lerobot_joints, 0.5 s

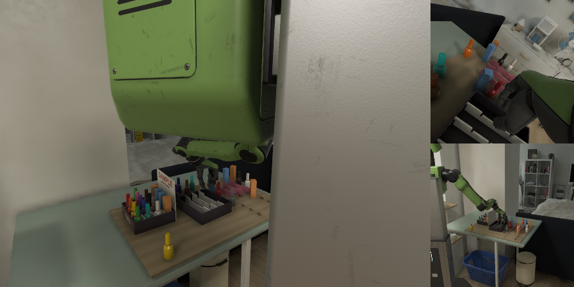R joints 5 38 78 -92 101, 380 -545 925, 0 -3 -100, -29 -96 3, 19, tips 15 30 124, 24 64 125, 7 64 125, -10 40 66. Torso joints 886. Base. Camera -97 233 1310, 48 -85 -22, -87 -49 0
{"j1.pos": 4.7, "j2.pos": 38.2, "j3.pos": 77.5, "j4.pos": -91.5, "j5.pos": 100.7, "grip.pos": 20, "thumb_x.pos": 14.8, "thumb_y.pos": 29.7, "thumb_z.pos": 124.5, "index_x.pos": 23.7, "index_y.pos": 64.0, "index_z.pos": 125.4, "middle_x.pos": 6.8, "middle_y.pos": 64.2, "middle_z.pos": 125.0, "ring_x.pos": -9.9, "ring_y.pos": 40.1, "ring_z.pos": 65.8, "t1.pos": 885.6, "forward.pos": 0.0, "left.pos": 0.0, "turn_left.pos": 0.0}

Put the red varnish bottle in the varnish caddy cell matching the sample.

{"j1.pos": 5.3, "j2.pos": 38.7, "j3.pos": 79.1, "j4.pos": -94.9, "j5.pos": 100.6, "grip.pos": 32, "thumb_x.pos": 14.8, "thumb_y.pos": 23.5, "thumb_z.pos": 124.3, "index_x.pos": 23.7, "index_y.pos": 68.9, "index_z.pos": 125.4, "middle_x.pos": 6.8, "middle_y.pos": 69.2, "middle_z.pos": 125.0, "ring_x.pos": -9.9, "ring_y.pos": 40.1, "ring_z.pos": 65.9, "t1.pos": 885.7, "forward.pos": 0.0, "left.pos": 0.0, "turn_left.pos": 0.0}
